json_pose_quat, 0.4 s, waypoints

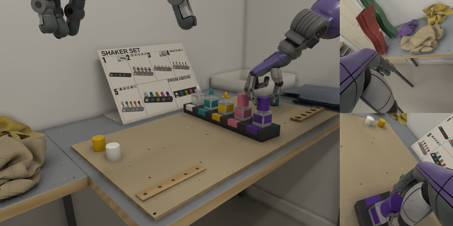R 414 -227 117, -2 0 -100, 97 23 -2, 28, tips 14 25 124, 24 67 125, 6 68 125, -10 40 61. L 430 330 331, 0 1 -100, -94 -34 0, 96, tips 15 12 123, 21 -106 124, 4 -106 125, -13 -107 122. Base. Camera 260 528 318, 51 -81 -30, -85 -52 -5
{"right": {"position": [0.414, -0.227, 0.117], "rotation": [0.008, -0.621, -0.784, 0.005], "gripper": 0.028, "thumb": [0.014, 0.025, 0.124], "index": [0.024, 0.067, 0.125], "middle": [0.006, 0.068, 0.125], "ring": [-0.010, 0.040, 0.061]}, "left": {"position": [0.430, 0.330, 0.331], "rotation": [0.003, -0.817, 0.576, 0.001], "gripper": 0.096, "thumb": [0.015, 0.012, 0.123], "index": [0.021, -0.106, 0.124], "middle": [0.004, -0.106, 0.125], "ring": [-0.013, -0.107, 0.122]}, "base": [0.000, 0.000, 0.000]}

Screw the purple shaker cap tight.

{"right": {"position": [0.415, -0.226, 0.116], "rotation": [0.005, -0.880, -0.475, 0.005], "gripper": 0.013, "thumb": [0.017, 0.043, 0.119], "index": [0.022, 0.057, 0.123], "middle": [0.006, 0.059, 0.122], "ring": [-0.010, 0.041, 0.058]}, "left": {"position": [0.431, 0.329, 0.331]}}
